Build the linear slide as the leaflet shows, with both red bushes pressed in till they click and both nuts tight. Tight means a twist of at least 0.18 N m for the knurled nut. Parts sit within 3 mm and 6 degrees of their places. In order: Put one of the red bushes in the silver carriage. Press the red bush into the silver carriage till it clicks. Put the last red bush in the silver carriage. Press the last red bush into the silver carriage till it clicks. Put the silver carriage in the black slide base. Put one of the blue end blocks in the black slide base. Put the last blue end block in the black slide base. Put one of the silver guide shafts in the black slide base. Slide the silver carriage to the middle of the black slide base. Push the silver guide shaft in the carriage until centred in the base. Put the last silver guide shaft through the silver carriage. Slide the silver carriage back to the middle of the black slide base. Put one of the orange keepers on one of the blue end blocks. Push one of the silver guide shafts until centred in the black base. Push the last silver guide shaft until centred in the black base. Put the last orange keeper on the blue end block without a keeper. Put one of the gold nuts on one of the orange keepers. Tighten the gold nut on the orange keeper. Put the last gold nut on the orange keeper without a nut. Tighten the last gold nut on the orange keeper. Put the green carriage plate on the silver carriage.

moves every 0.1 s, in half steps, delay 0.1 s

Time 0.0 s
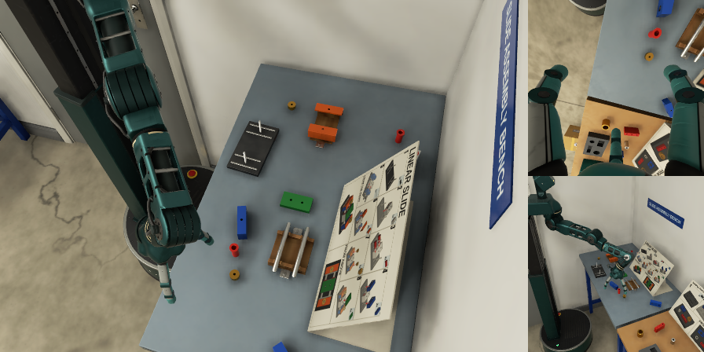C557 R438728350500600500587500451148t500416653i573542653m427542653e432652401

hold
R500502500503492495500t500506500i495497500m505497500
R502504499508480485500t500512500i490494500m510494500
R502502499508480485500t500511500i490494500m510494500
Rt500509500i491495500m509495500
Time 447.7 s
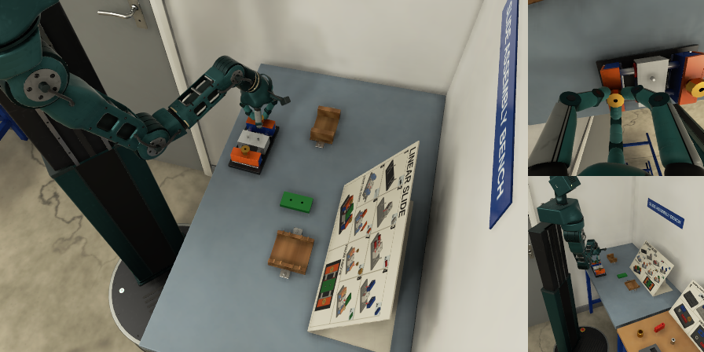C557 R482762475500600500413500450019t500482652i515509652m485509652e418709421

R497500500500558500500
R497500500498586501500t500523487i474485481m527485481
R497498500500598500500t500525485i471483478m530483478
R499498498500600500500t500528483i468482475m533482474
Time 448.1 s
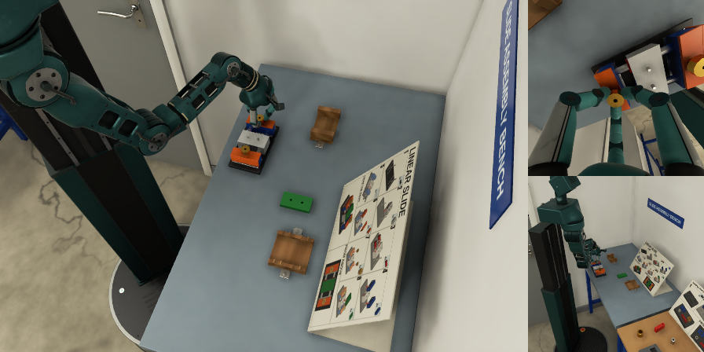C557 R482762475500600500400500492019t500482652i515509651m485509652e420707426

R499498498498600501500m533482475
R497498500498600501500t500527484
R499498498497600500500t500525486i471484479m530483478
R499498498497600500500t500527484i469482476m533482475
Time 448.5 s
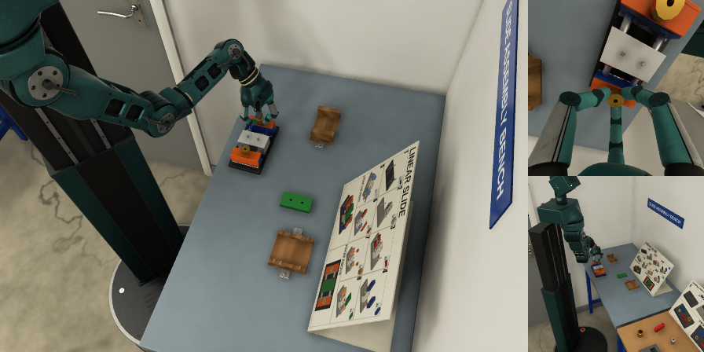C557 R482762475500600501419500559018t500482652i515508651m485509652e426700436

R499498498498600501500t500523487i473485481m529484480
R499498498500584500500t500521489i476487484m526486483
R499498498500550500500t500523487i473485481m529484480
Rt500526485i470483477m532483476
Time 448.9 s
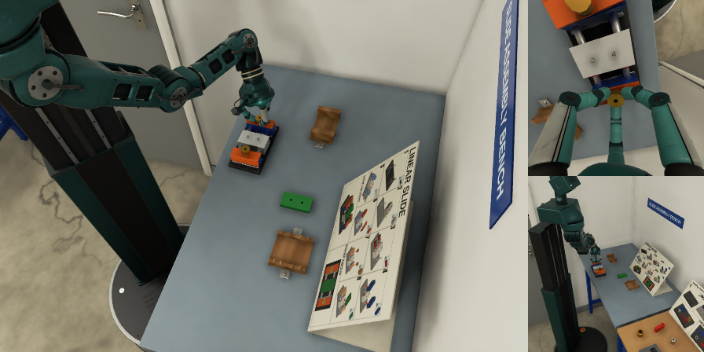C557 R482762475500600500465500594019t500482652i515509651m485509652e433692442

Rt500527484i468482476m533482474
Ri468483476m533482474
R499498498500504500500i468483476m533482474
R499498498500512500500
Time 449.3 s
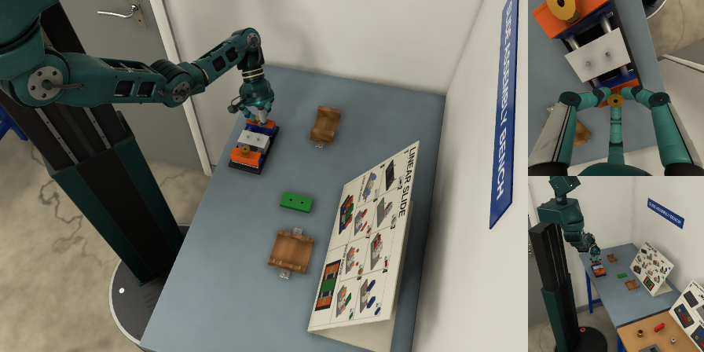C557 R482762475500600500473500596018t500482652i515509651m485509652e434690443

R499498498500520500500
R499498498501524502500i468483476m533482474
R499498498501526502500i468483476m533482474
R499498498500526500500i468483476m534482474
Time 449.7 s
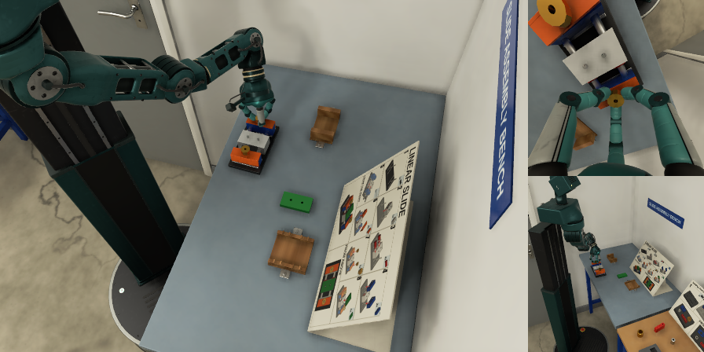C557 R482762475500600500486500599018t500482652i515509651m485509652e437686445

R499498498500522500500i468483476m534482474
Ri468483476m534482474
Ri468483476m534482474
R499498498500502500500i468483476m534483474
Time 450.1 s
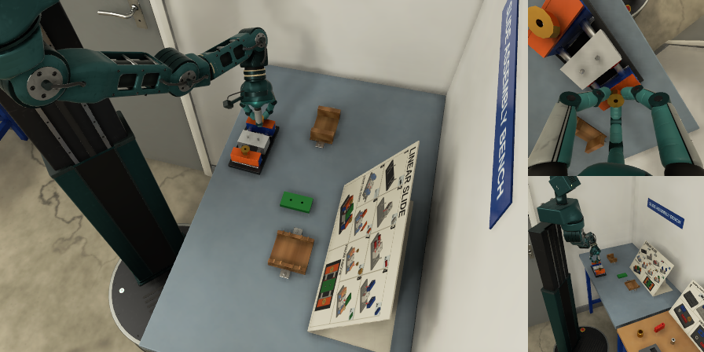C557 R482762475500600500498500600018t500482652i515509651m485509652e439684446

Ri468483476m534483474
Ri468483476m534483474
Rt500517492i479489488m522489487
Rt500503499i496498499m504498499
R499498498500500500500t500499500i501500500m499500500
